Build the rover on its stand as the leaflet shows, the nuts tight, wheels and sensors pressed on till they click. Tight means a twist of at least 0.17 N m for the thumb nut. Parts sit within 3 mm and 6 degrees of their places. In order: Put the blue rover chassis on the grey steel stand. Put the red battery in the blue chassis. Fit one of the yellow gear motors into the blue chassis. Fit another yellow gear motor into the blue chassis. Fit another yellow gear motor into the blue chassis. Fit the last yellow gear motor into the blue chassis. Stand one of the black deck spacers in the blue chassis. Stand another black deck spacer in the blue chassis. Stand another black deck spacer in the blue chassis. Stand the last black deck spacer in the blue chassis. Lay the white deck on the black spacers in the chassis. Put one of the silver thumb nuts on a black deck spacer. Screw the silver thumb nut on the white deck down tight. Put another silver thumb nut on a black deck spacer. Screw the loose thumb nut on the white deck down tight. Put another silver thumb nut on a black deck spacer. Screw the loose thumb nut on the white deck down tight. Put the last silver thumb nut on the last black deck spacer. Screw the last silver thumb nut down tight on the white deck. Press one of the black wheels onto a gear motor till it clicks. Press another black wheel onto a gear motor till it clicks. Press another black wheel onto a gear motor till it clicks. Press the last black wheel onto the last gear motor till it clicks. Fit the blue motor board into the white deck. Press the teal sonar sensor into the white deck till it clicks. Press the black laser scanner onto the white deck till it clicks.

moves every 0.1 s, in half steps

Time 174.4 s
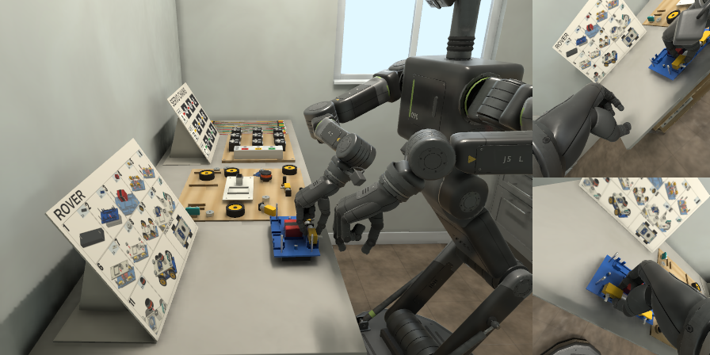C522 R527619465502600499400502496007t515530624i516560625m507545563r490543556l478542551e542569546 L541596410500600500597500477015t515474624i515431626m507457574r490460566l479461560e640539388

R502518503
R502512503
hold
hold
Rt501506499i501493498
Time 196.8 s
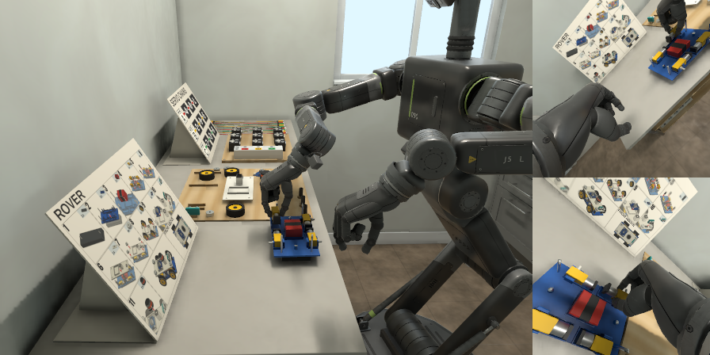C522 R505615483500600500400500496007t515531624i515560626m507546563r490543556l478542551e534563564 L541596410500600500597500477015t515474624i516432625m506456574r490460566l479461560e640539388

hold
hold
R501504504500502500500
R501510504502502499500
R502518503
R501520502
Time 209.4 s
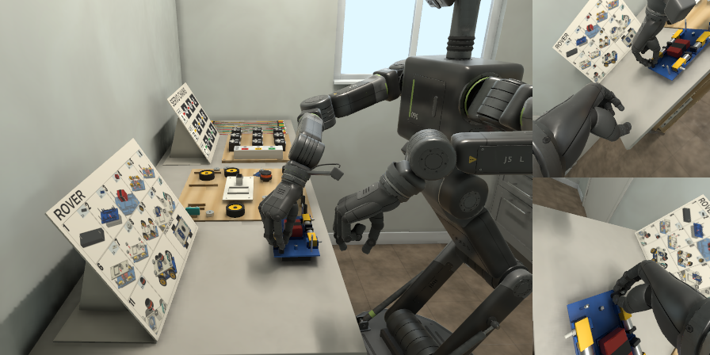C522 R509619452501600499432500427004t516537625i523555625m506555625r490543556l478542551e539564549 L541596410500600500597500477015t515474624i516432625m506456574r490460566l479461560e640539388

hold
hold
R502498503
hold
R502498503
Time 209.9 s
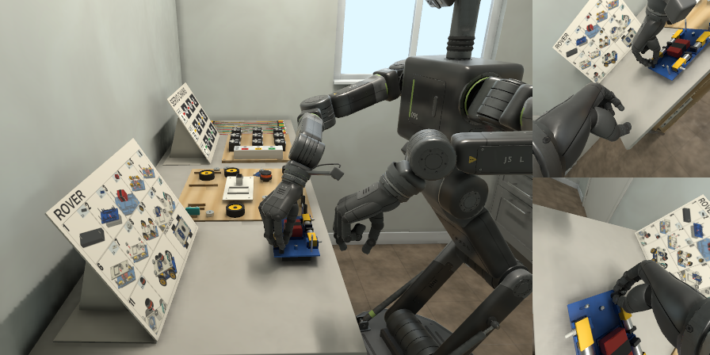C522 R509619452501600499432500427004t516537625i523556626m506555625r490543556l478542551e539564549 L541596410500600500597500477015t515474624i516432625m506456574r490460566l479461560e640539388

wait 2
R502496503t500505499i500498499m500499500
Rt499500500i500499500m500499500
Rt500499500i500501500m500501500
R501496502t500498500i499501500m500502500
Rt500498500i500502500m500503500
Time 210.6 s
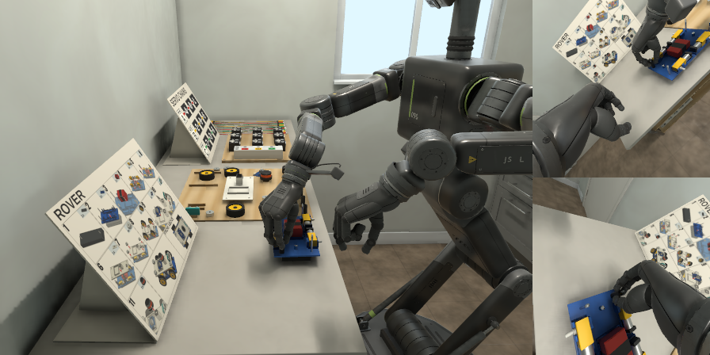C522 R509619452501600499432500427007t515535625i523557626m506557625r490543556l478542551e539564549 L541596410500600500597500477015t515474624i516432625m506456574r490460566l479461560e640539388

Rt500497500i500503500m500503500
Rt500494500i500507500m500507500r500498503l501498502
Rr500497504l500499503
Rr500498506l501498506
Rl500499504
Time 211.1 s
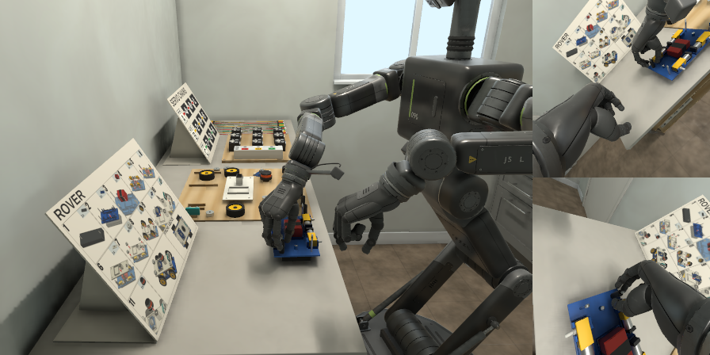C522 R509619452501600499432500427021t515529625i523564626m506565626r490540561l478540556e539564549 L541596410500600500597500477015t515474624i516432625m506456574r490460566l479461560e640539388

R502484503t500498500i500502500m501502500
R502458503r500500502l500500502
R503432518500506500500r500500502e485462509
R509418541502516499500r500500502e478454530
R515422575502528499500r500500502l500500501e473460556
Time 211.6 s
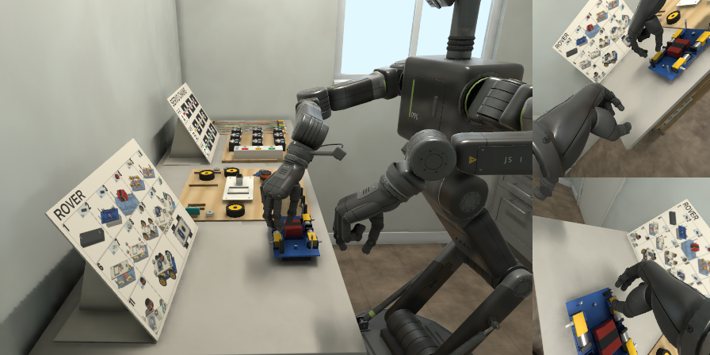C522 R510606457501600499427500432024t515527625i523566626m507566626r490540565l478540558e536558552 L541596410500600500597500477015t515474624i516432625m506456574r490460566l479461560e640539388

R521442605500536500500e473476579
R525468624500540500500e477490591
R527488633502542499500l501500501e484498591
R528500635502544499500
R527508633502546499500l501499501
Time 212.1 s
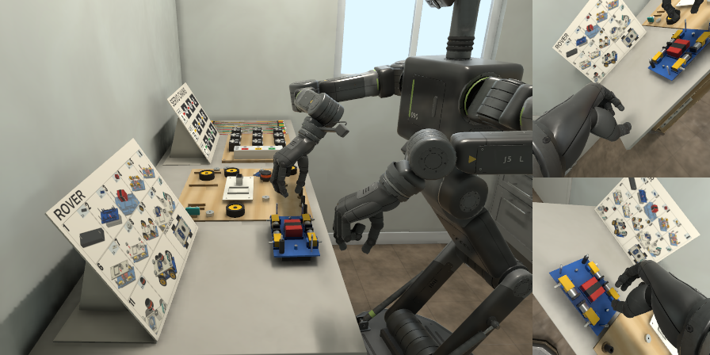C522 R516600487500600498408499461024t515527625i523566626m507566626r490540566l479540559e531555575 L541596410500600500597500477015t515474624i516432625m506456574r490460566l479461560e640539388

R529516632502546499500
R527522633502546499500e509516581
R527528633503546498500e514516580
R527530633503546498500e518518579
R529536632503544498500e525526582
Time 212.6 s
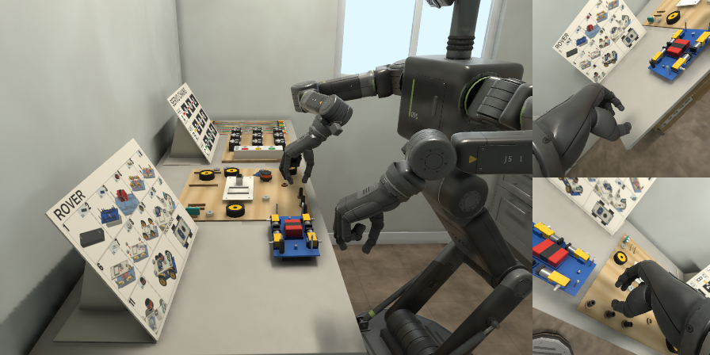C522 R523606519500600499400500499024t515527625i523566626m507566626r490540566l479539560e534560597 L541596410500600500597500477015t515474624i516432625m506456574r490460566l479461560e640539388

R529542629502540499500e532526587
R525546614502534499500e535524579
R519548594502528499500e534524564
R512538561502520499500e525518539
R508522530
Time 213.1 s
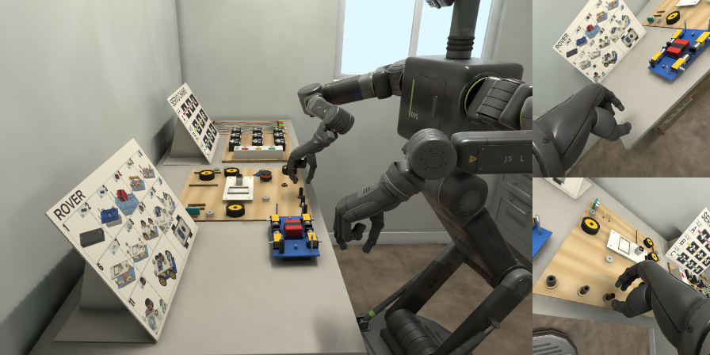C522 R528616542500600499403501523024t515527625i523566626m507566626r490540566l479539560e542566615 L541596410500600500597500477015t515474624i516432625m506456574r490460566l479461560e640539388

hold
hold
hold
hold
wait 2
R498500501
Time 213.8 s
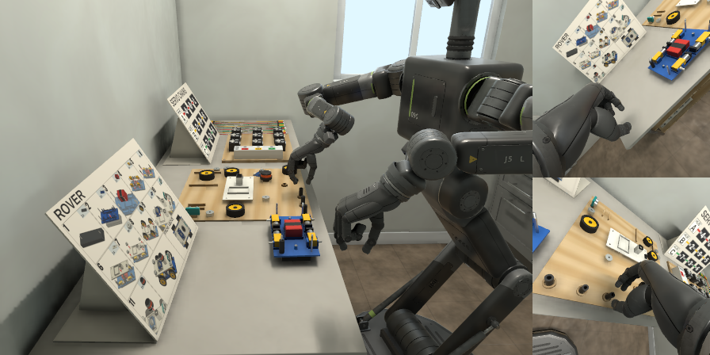C522 R528617542501600500403501524024t515527625i523566626m507566626r490540566l479539560e542566615 L541596410500600500597500477015t515474624i516432625m506456574r490460566l479461560e640539388

hold
hold
hold
R500516503500502500500
R500532500t500505500i501496500m500496500
R500536500t500507500i501494500m500494500
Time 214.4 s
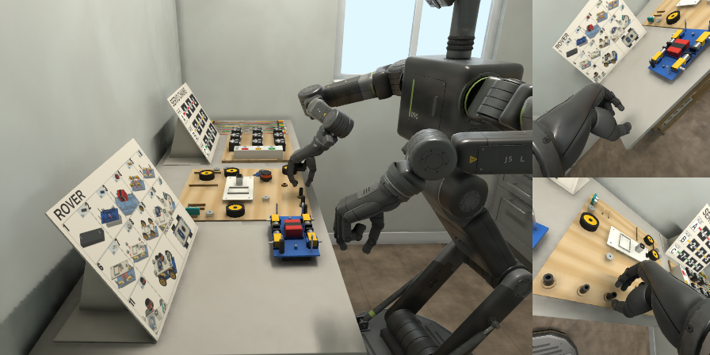C522 R528620542501600500403501525022t515528625i523565626m507566626r490540566l479539560e543568615 L541596410500600500597500477015t515474624i516432625m506456574r490460566l479461560e640539388

R500528500i500493500m500494500
R500516503t500506500i500493500m500494500
Rt500506500i500493500m500494500
Rt500506499i500493499m500494499
Rt500501499i499497499
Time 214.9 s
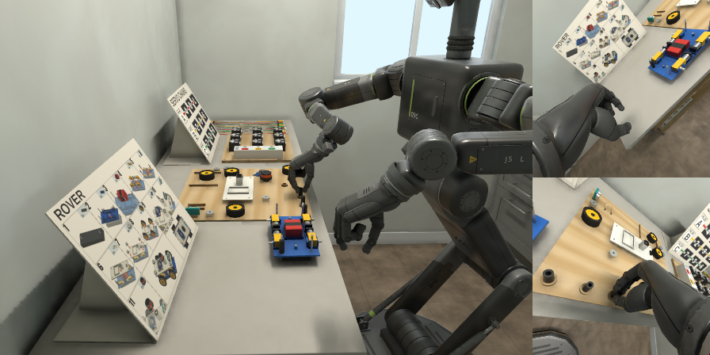C522 R528624542501600500403501525005t515536625i524556626m507557626r490540566l479539560e544570614 L541596410500600500597500477015t515474624i516432625m506456574r490460566l479461560e640539388

Rt501507498i499497499m499498499l500500499
Rt501512496i499496498m499497498r500500497l500500498
Rl501500497
R501496502i499494498m500496498r500500497
R500486503m500495498r500500497l501500497
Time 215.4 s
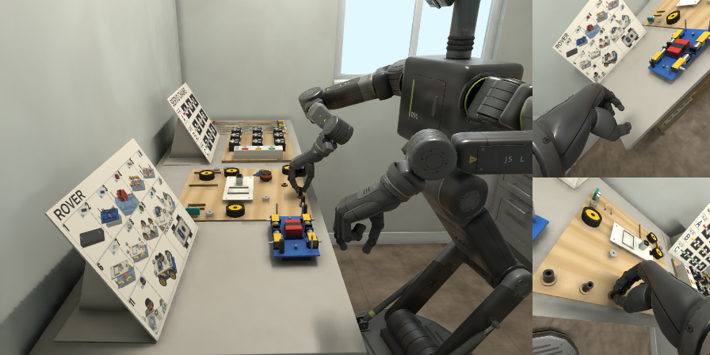C522 R528624542501600500403501525003t515538624i525556626m506556625r490540563l479539557e544570614 L541596410500600500597500477015t515474624i516432625m506456574r490460566l479461560e640539388

R498474501r500500497
R500478503i498494498r500500497l500500498
Rr500500497l500500498
hold
Rr500501498l500501498
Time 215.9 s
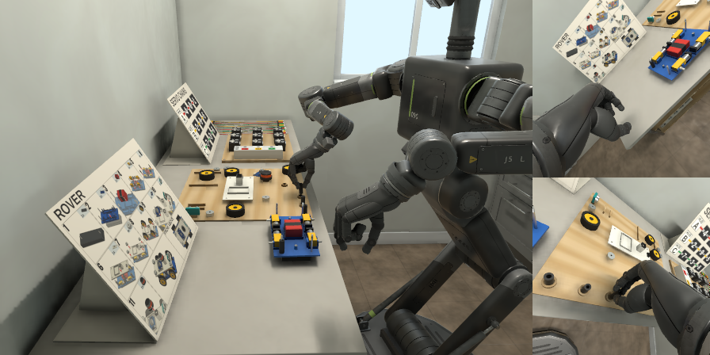C522 R527620542501600500403501524003t515537624i524555626m506556625r491540558l479539553e543568614 L541596410500600500597500477015t515474624i516432625m506456574r490460566l479461560e640539388

hold
R494486489
R484464467t502509497r499501499l500501499e478484464
R470444435500498503500e463476432
R460436409e455460409
R454438391500498500500r500501499l500501499e451432394
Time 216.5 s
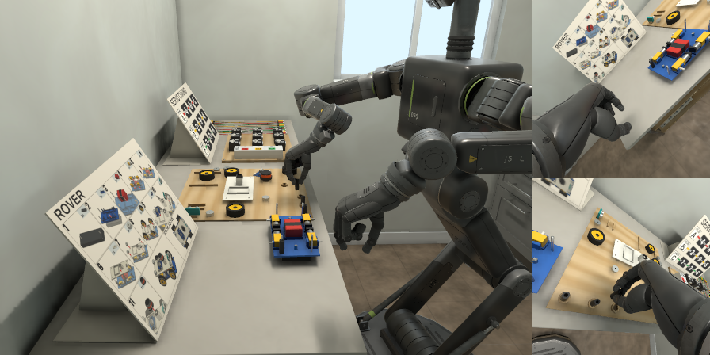C522 R522612531500600500403500524003t515537624i524555626m506556625r490541557l478541552e537564603 L541596410500600500597500477015t515474624i516432625m506456574r490460566l479461560e640539388

R451442387500498500500e459422388
R449452385e474446391
R448462383498498501500e487468389
R455482396
R465510418498498501500
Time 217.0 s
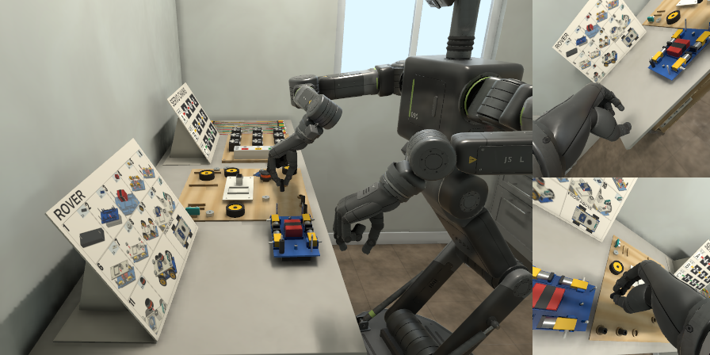C522 R510601502500600500403500523003t515537624i524555626m506556625r490542556l478542551e531552576 L541596410500600500597500477015t515474624i516432625m506456574r490460566l479461560e640539388

R477524450
R490518480
hold
hold
hold
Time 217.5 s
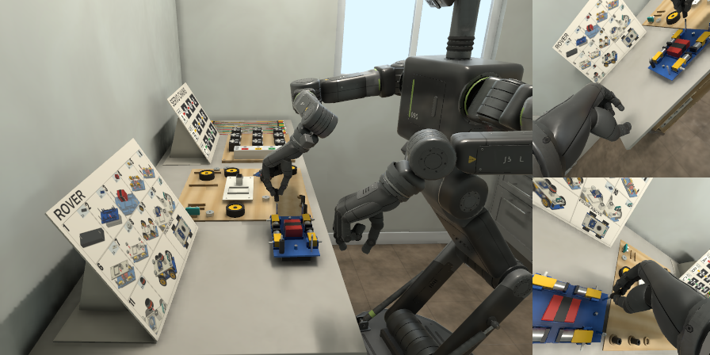C522 R507605495500600500402500522003t515537624i524555626m506556625r490542556l478542551e531554569 L541596410500600500597500477015t515474624i516432625m506456574r490460566l479461560e640539388

R501502502
R503506500
R503514500
R502522503
R501532504
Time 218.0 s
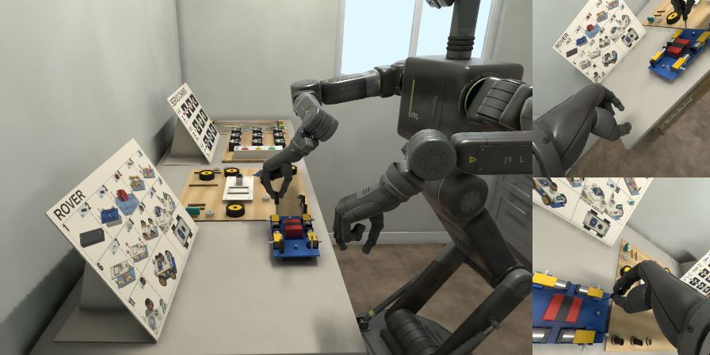C522 R507608495500600500402500522003t515537624i524555626m506556625r490542556l478542551e532555569 L541596410500600500597500477015t515474624i516432625m506456574r490460566l479461560e640539388

R501538504
R501538502500500500500
R501536502e504514495
R501530502
R500522503
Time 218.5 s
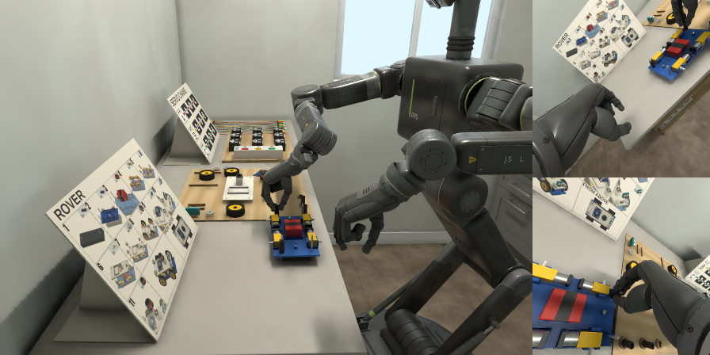C522 R507617495500600500402500522003t515537624i524555626m506556625r490542556l478542551e533560569 L541596410500600500597500477015t515474624i516432625m506456574r490460566l479461560e640539388

R501512502
hold
hold
R501498502t501507498i499496498m500497498r500501500
Rt500502500i500498500m500499500
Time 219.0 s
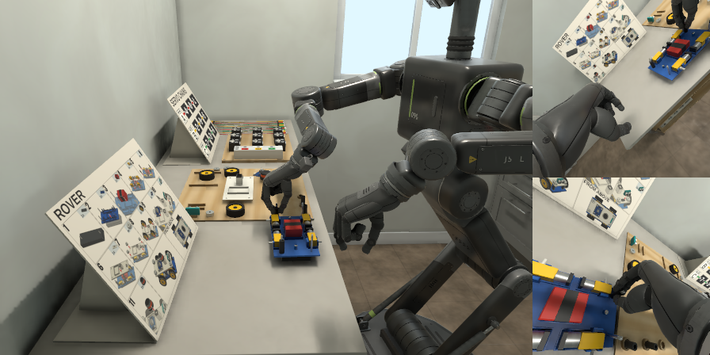C522 R507619495500600500402500522003t515537624i524555626m506555625r490542556l478542551e533561569 L541596410500600500597500477015t515474624i516432625m506456574r490460566l479461560e640539388

R501496502t500499500i500501500m500501500r500499500
Rt500499500i500501500m500501500r500499500
Rt500499500i500502500m500502500
Rt500498500i500503500m500503500
Rt500495500i500507500m500506500r500500501l500499501
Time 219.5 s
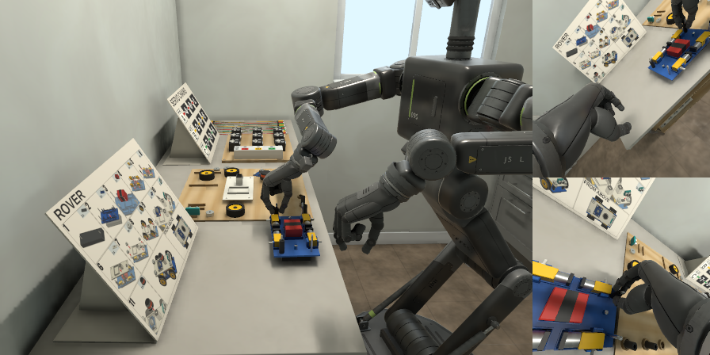C522 R507618495500600500402500522010t515534625i524558626m506559625r490542556l478542551e533561569 L541596410500600500597500477015t515474624i516432625m506456574r490460566l479461560e640539388

Rt500494500i499508500m500507500r500498503
Rr500499506l501498505
Rt501498500l501499504
Rr500500503
R502498503r500500502l500500503
Rr500500502
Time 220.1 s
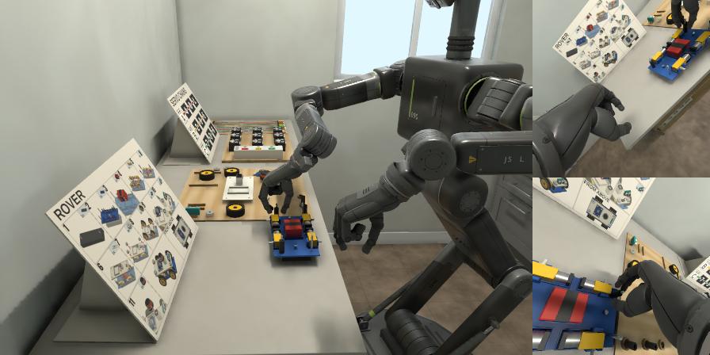C522 R507618495500600500402500522021t515529625i523565626m506565625r490540563l479540556e533561569 L541596410500600500597500477015t515474624i516432625m506456574r490460566l479461560e640539388

Rr500500502l500500503
Rr500500502
Rr500500502
hold
R501484502t500499500i500501500m500501500
R501458502
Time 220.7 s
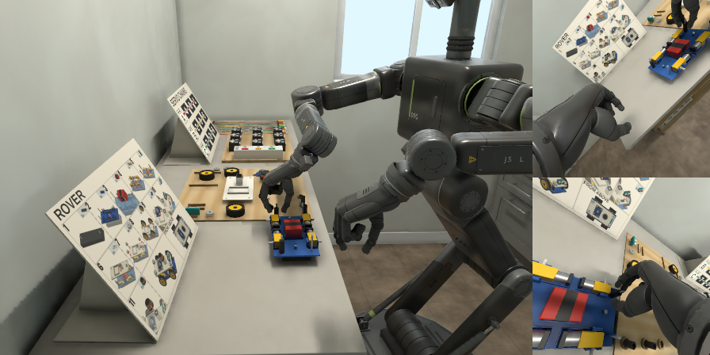C522 R507617495500600500402500522022t515528625i524566626m506566625r490540566l478540559e533560569 L541596410500600500597500477015t515474624i516432625m506456574r490460566l479461560e640539388

R509436515m500501500
R526426540e490462536
R547438570500502500500e491470560
R560464595e493470579
R570500607e496460584
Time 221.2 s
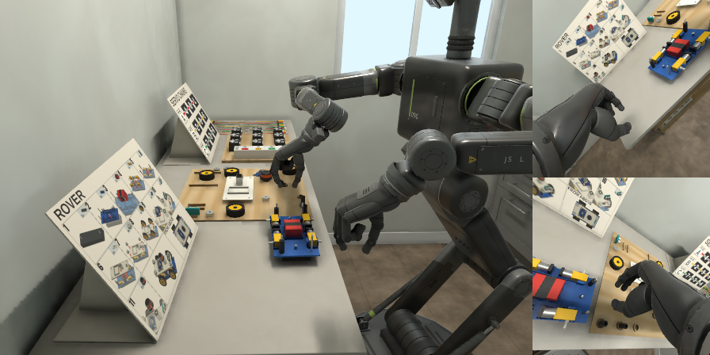C522 R516604509499600499403499523023t515528625i524566626m507566625r490540566l478540559e531553580 L541596410500600500597500477015t515474624i516432625m506456574r490460566l479461560e640539388

R573528611502502499500e502470582
R562548594e507496568
R544564567500502497500
R525556536
R511530514
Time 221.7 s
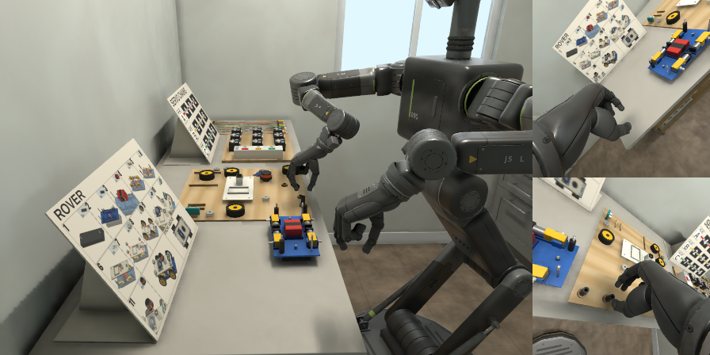C522 R528616526500600499403500524023t515527625i524566626m507566625r490540566l478540559e532553595 L541596410500600500597500477015t515474624i516432625m506456574r490460566l479461560e640539388

R504508505
R500500503
hold
hold
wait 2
R498498501
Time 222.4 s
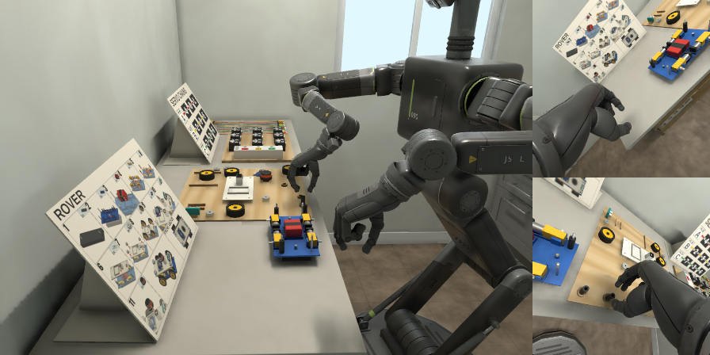C522 R528616526500600500403500524023t515527625i524566626m507566625r490540566l478540559e533554595 L541596410500600500597500477015t515474624i516432625m506456574r490460566l479461560e640539388

hold
hold
hold
R501518502
R502534503500502500500t500504500i500495500m500497500
R502540503t500507500i500493500m500495500
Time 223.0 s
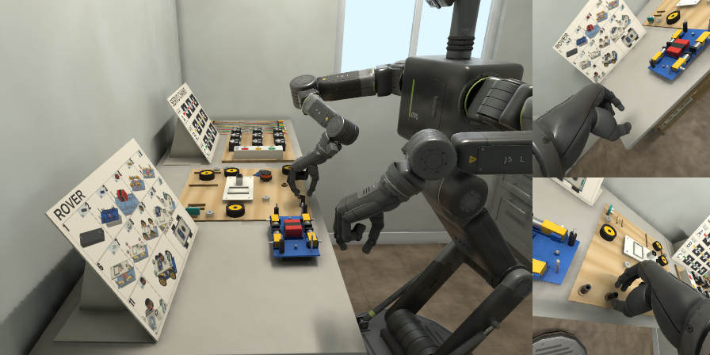C522 R528620526500600500403500524022t515528625i524565626m506566625r490540566l478540559e533556595 L541596410500600500597500477015t515474624i516432625m506456574r490460566l479461560e640539388

R501530502i500493500m500495500
R501516502t500506500i500492500m500494500
Rt500506500i500493500m500494500
Rt500506500i500492499m500494500
Rt500501500i500497499m500497500
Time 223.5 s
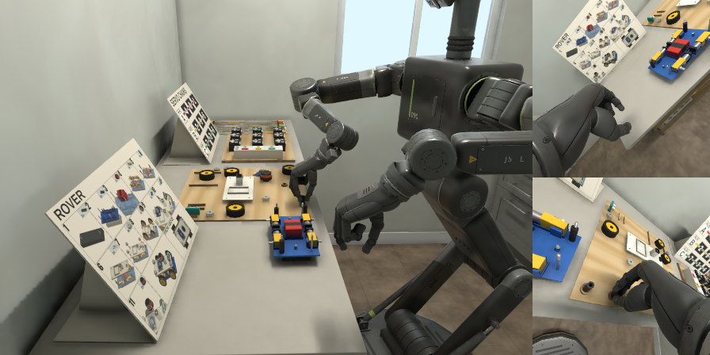C522 R528624526500600500403500525005t515536626i524555627m507557626r490540566l478540559e533559595 L541596410500600500597500477015t515474624i516432625m506456574r490460566l479461560e640539388

Rt500507497i499495498m500498498
R500500503t501512496i498495498m499496498r500500497l500500498
Rt501512496m499496498l501500497
R501498502i499495498r500500497
R501486502t502510497i499494498r500500497l501501498e496484498
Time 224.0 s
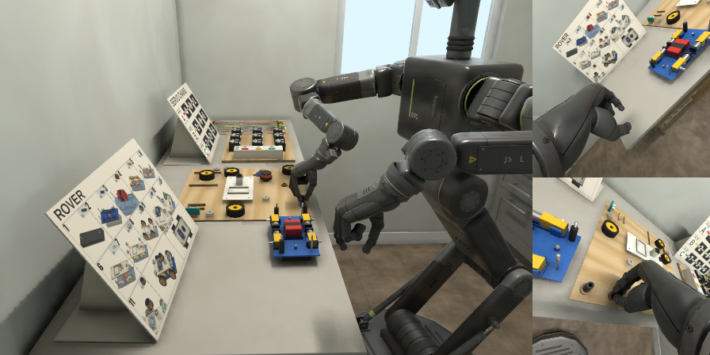C522 R528624526500600500403500525003t515537625i524553626m506557626r490540563l479540556e533559595 L541596410500600500597500477015t515474624i516432625m506456574r490460566l479461560e640539388

R501474502r500500497l500500498e496480498
R500476503
Rm500495497r500500497l500500498
hold
Rr500501497l500501498
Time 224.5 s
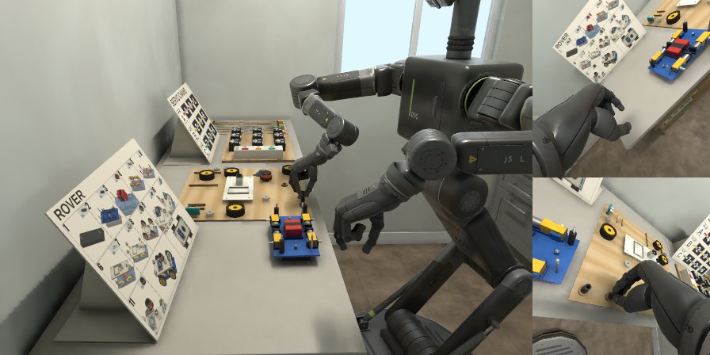C522 R528620526500600500403500525002t515538625i524552626m506557625r491540559l479540553e533556595 L541596410500600500597500477015t515474624i516432625m506456574r490460566l479461560e640539388

hold
R500486487500496500500
R500462464500488500500r499501499l500501499
R500442434500478500500
R501434406500470500500e488460431
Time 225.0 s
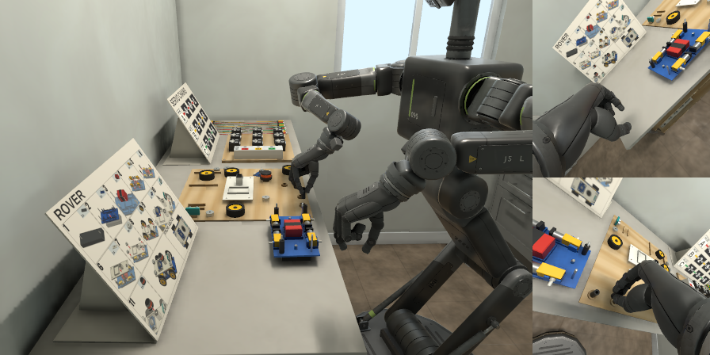C522 R528613517500600500401500515002t515538625i524552626m506557625r490542557l478542552e532553590 L541596410500600500597500477015t515474624i516432625m506456574r490460566l479461560e640539388

R502434388500464500500r500501499l500500499e489454420
R500436379498462501500
R500444379500460500500
R499448377498460501500
R499456374497458500500e511474416
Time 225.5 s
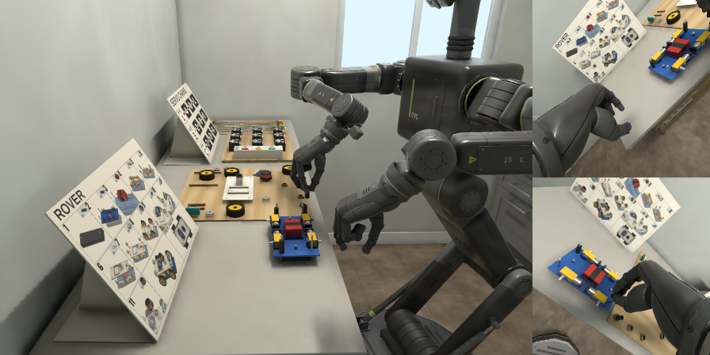C522 R527599486500600501402500481002t515538625i524552626m506557625r490542556l478542551e531544570 L541596410500600500597500477015t515474624i516432625m506456574r490460566l479461560e640539388

R501464373497458500500e515478418
R500478372498460501500e521490413
R500498372498462501500e527506411
R499526390498466501500e529532422
R500554424497472500500e524562449
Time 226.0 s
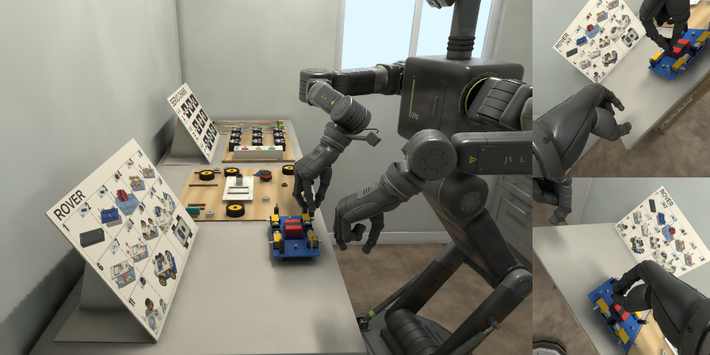C522 R527599456500600501413501451002t515538625i524552626m506557625r490542556l478542551e536543548 L541596410500600500597500477015t515474624i516432625m506456574r490460566l479461560e640539388

R499558463497482500500
R500536490
hold
R502500503498500501500t500509497r500501500
hold
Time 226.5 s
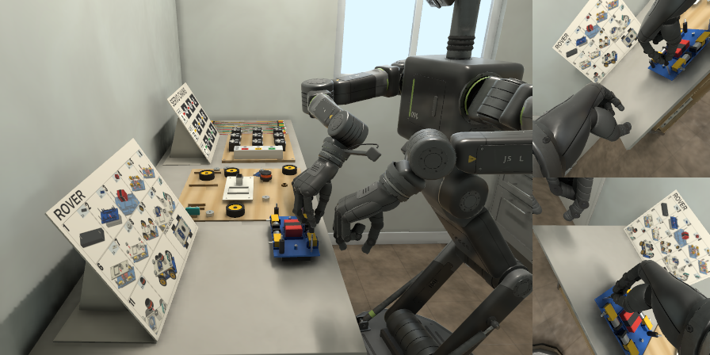C522 R527605453500600500416500446002t515538624i524552626m506557625r490543556l478542551e538551546 L541596410500600500597500477015t515474624i516432625m506456574r490460566l479461560e640539388

hold
hold
R502500503
R504502502
R504502502
R504504502
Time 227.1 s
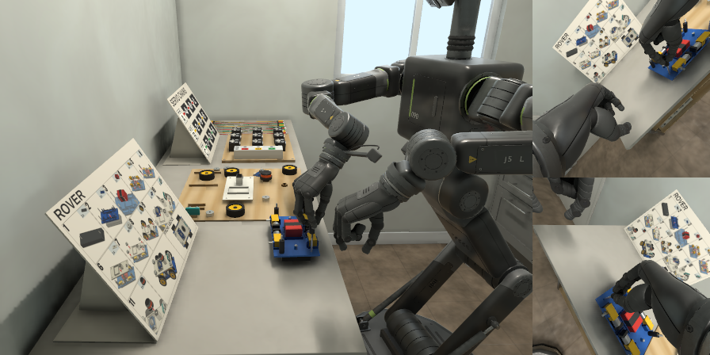C522 R527606453500600500416500446001t515538624i524552626m506557625r490543556l478542551e538551546 L541596410500600500597500477015t515474624i516432625m506456574r490460566l479461560e640539388

R502510503
R501520502e504526499
R501530502e507542500
R501536502e510546497
R501536502498500501500e509530498
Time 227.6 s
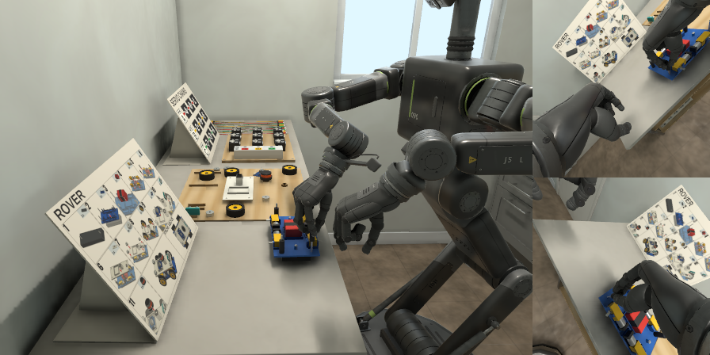C522 R527611452500600500416500446001t515538624i524552626m506558625r490543556l478542551e539558546 L541596410500600500597500477015t515474624i516432625m506456574r490460566l479461560e640539388

R501534502
R501530502
R501522502e507526500
R501512502
hold
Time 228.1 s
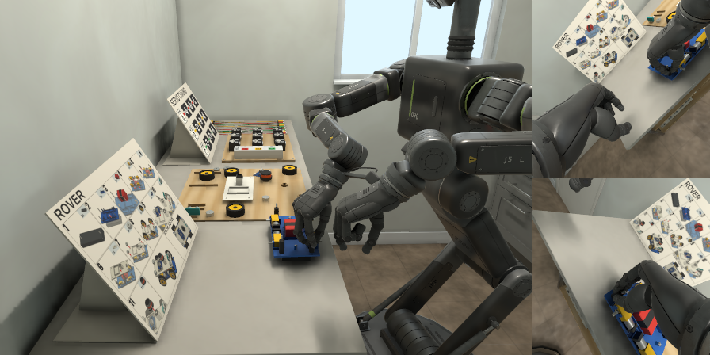C522 R527619452500600500416500446001t515538624i524551625m506557625r490543556l478542551e540563546 L541596410500600500597500477015t515474624i516432625m506456574r490460566l479461560e640539388

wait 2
Rt500507498i499498499m500496499
R501496502t500502500i500499500m500499500
Rt500499500i500501500m500501500
Rt500499500i500501500
Rt500498500i500502500m500502500
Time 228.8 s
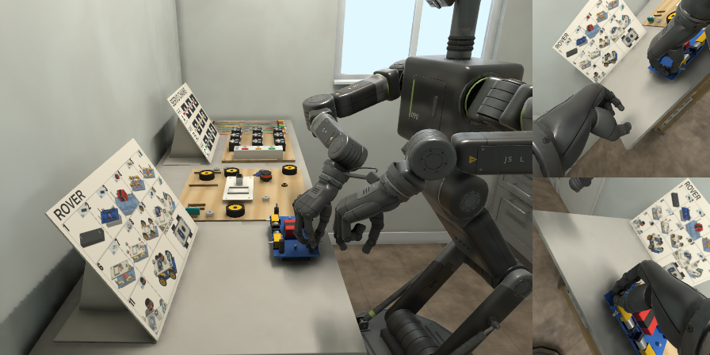C522 R527618452500600500416500446004t514536625i524552626m506559625r490543556l478542551e540563546 L541596410500600500597500477015t515474624i516432625m506456574r490460566l479461560e640539388

Rt500498500i500503500m500503500
Rt500495500i500508500m500506500r500499501l500499501
Rt501494500i500512500m500507500r500500503
Ri500509500m500504500r500498506l501498505
Rm501500500r500499503l501499504
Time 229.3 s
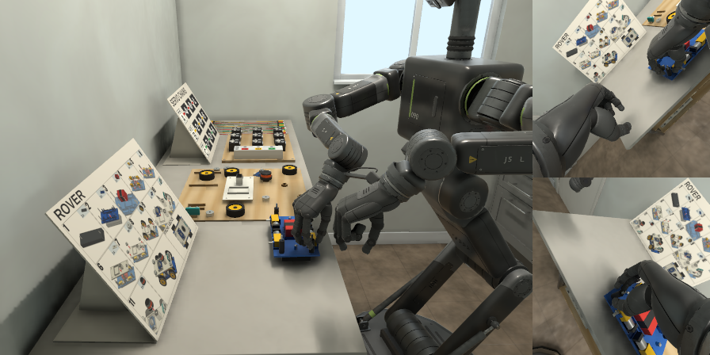C522 R527618452500600500416500446020t515530625i524564625m506566626r490542559l478540553e540563546 L541596410500600500597500477015t515474624i516432625m506456574r490460566l479461560e640539388

Rr500497504
R500484503t500498500i500502500m500501500r500498504l500500502
R501456504m500501500
R501434524500506500500l500500502
R502428562500516500500r500501501
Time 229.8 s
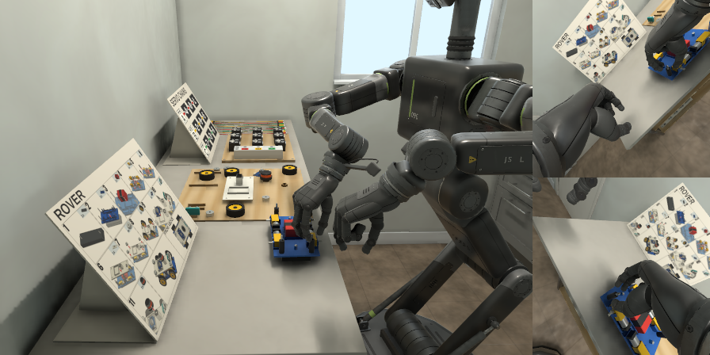C522 R527612454500600499415500447023t515528625i524566625m506566625r490539565l478539557e539560547 L541596410500600500597500477015t515474624i516432625m506456574r490460566l479461560e640539388

R500442601500526500500r500501501l500500502e468474567
R502464630500534500500e469484587
R501488643502538499500r500500501e476498594
R502504647502540499500l501500501e484512598
R501518646502538499500e492520597
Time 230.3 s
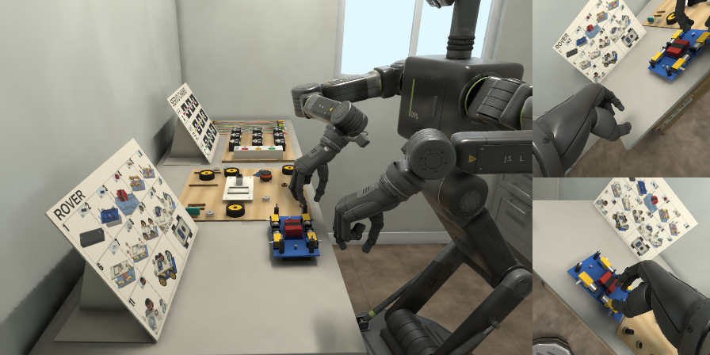C522 R527604484500600499404499473024t515527625i524566625m506566625r490540566l478539559e532558569 L541595410500600500597500477015t515474624i516432625m506456574r490460566l479461560e640539388

R502534640502536499500e500528596
R501548623502532499500e508530585
R504560593502526499500e512532564
R502554559502518499500
R502530526
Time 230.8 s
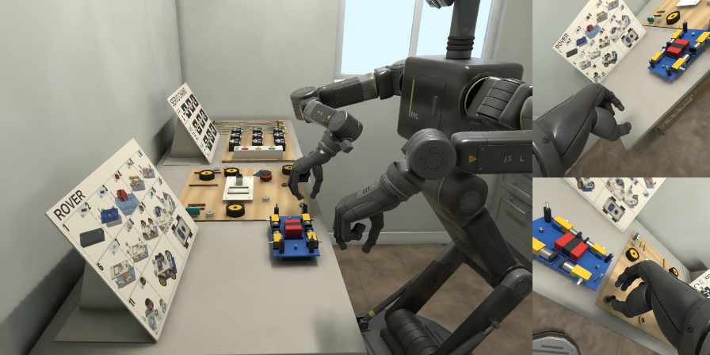C522 R528615510500600499400500497024t515527625i524566625m506566625r490540566l479539559e534565588 L541596410500600500597500477015t515474624i516432625m506456574r490460566l479461560e640539388

hold
hold
hold
R500516503
R498532504503502500500t500504500i500497500m500497500
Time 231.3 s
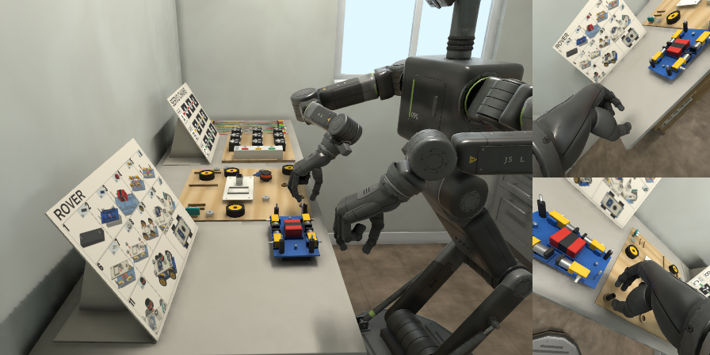C522 R528617510500600499400500498024t515527625i524566625m506566625r490540566l479539559e534566588 L541596410500600500597500477015t515474624i516432625m506456574r490460566l479461560e640539388

R500538503t500506500i500495500m500495500
R501530502500500500500t500506500i500495500m500495500
R501516502t500506500i500494500m500494500
Rt500506500i500495500m500494500
Rt500506500i500494500m500494500
